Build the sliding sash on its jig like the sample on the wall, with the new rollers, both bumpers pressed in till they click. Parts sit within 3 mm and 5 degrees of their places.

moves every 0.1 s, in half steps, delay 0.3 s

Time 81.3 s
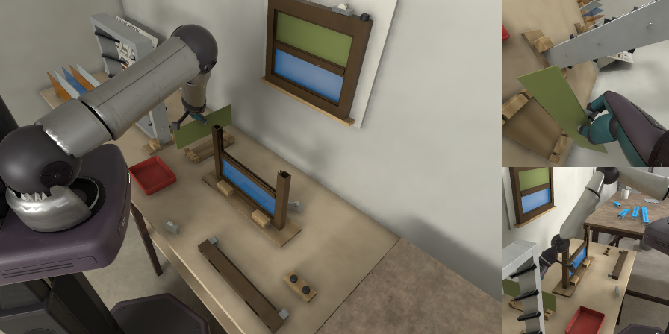C543 R454680508539585536432500574000t515539624i524553626m506553625r490541557l479540552e470570413

R502448494506508504500e505464484
R507412486510520508500e505436472
R509390476512528510500
R517380463512538512500
R524382453512542512500
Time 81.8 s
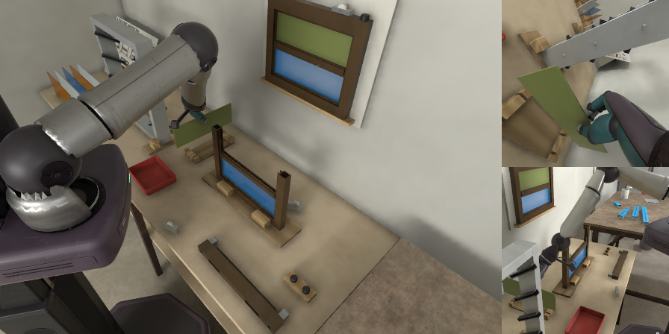C543 R454677508539585536434498575000t515539624i524553626m506553625r490542556l478542551e470568412

R532392441508546510500
R537400433506546508500e460394452
R539408425504546504500e450398452
R543418418502546502500e444404452
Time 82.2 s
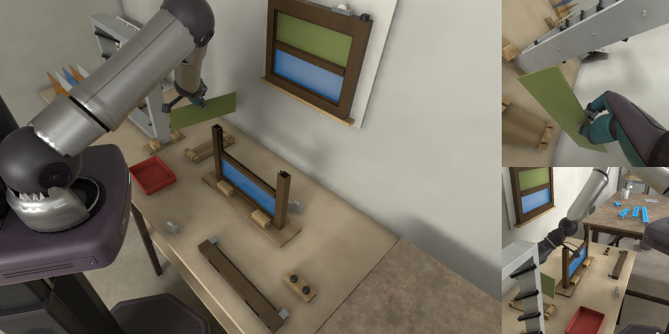C543 R457658503540585534451488586000t515539624i524553626m506553625r490542556l478542551e470551404

R545428414500548500500e436412457
R547438414498548500500
R547446414496548498500
R547452414496548498500
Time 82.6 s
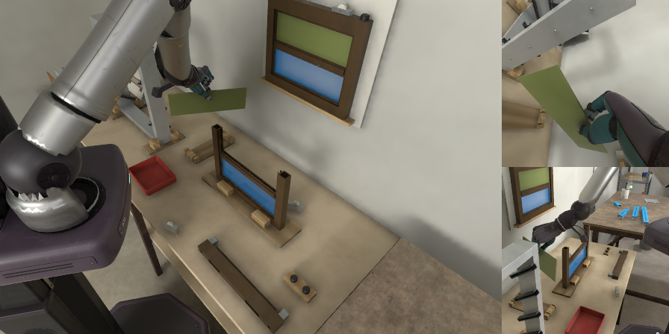C543 R464641491545586525477484596000t515539624i524553626m506553625r490542556l478542551e462533395

R547458414494548498500
R547464416494548498500
R547472416494548498500
R547476418494546500500
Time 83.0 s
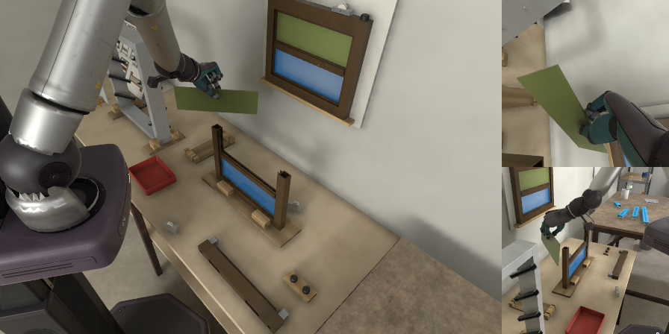C543 R473631475550586511506485599000t515539624i524553626m506553625r490542556l478542551e451520388

R545482420492546502500
R545486424492546502500e491490484
R543490426492548504500
R545496424492546504500
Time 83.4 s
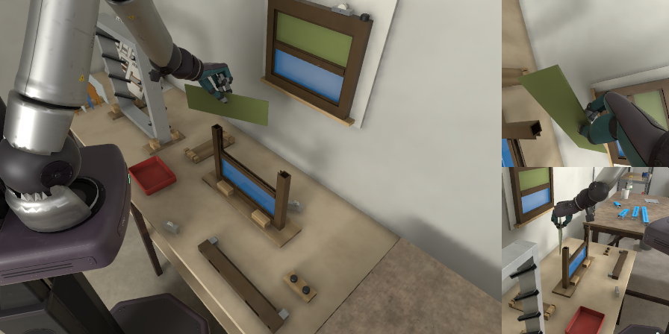C543 R482626460551586493533487593000t515539624i523553626m506553625r490542556l478542551e443513383

R549504420490542504500
R549514418490534502500
R539524433490524504500
R526526455492516504500
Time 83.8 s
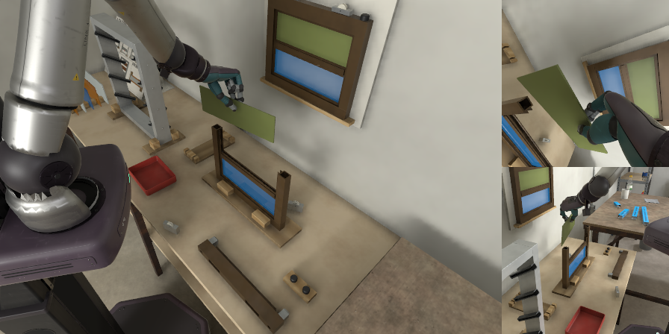C543 R490624446545586476559492581000t515539624i523553626m506553625r490542556l478542551e442512379

R511520476
hold
hold
hold
